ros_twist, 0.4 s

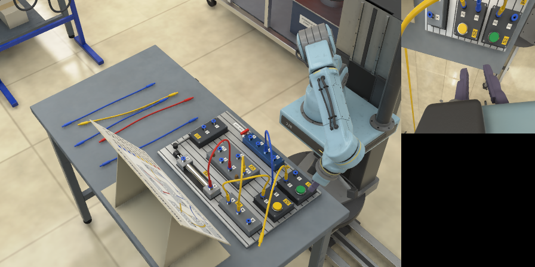R 474 332 187, 19 -25 -95, -89 -45 -6, 26. Base. Camera 1202 881 1398, -37 -56 -74, -80 60 -5

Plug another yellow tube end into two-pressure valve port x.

twist: {linear: {x: 0.064, y: 0.043, z: 0.006}, angular: {x: 0.30, y: -0.26, z: -0.44}}
gripper: {position: 0.026}
cmd_vel: {linear: {x: 0.000, y: 0.000}, angular: {z: 0.000}}
